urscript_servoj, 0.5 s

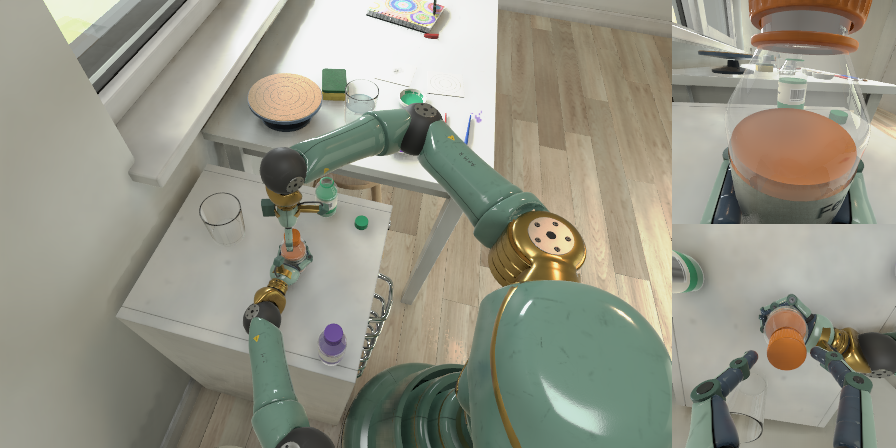R joints 100 53 -83 104 -90 96 123, 435 -194 115, 0 0 -100, -31 95 0, 41, tips 0 -26 96, 0 26 97. L joints 72 0 -92 56 -1 39 151, 430 -225 42, -9 -100 0, -100 9 0, 0, tips 0 9 91, 0 0 91. Torso joints 199. Camera 290 144 701, 10 -54 -83, -97 -24 4
servoj([1.7413, 0.9256, -1.4406, 1.8120, -1.5622, 1.6797, 2.1419]) # right
rq_move(129) # right
set_thumb([0.000, -0.026, 0.096]) # right
set_index([0.000, 0.026, 0.097]) # right
servoj([1.2520, -0.0050, -1.6035, 0.9703, -0.0116, 0.6744, 2.6388]) # left
rq_move(255) # left
set_thumb([0.000, 0.009, 0.091]) # left
set_index([0.000, 0.000, 0.091]) # left
set_torso([0.199])

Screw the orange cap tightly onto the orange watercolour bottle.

servoj([1.7344, 0.9363, -1.4411, 1.8355, -1.5635, 1.6744, 2.1282]) # right
rq_move(128) # right
set_thumb([0.000, -0.025, 0.096]) # right
set_thumb([0.000, -0.016, 0.070]) # left
set_index([0.000, 0.028, 0.069]) # left
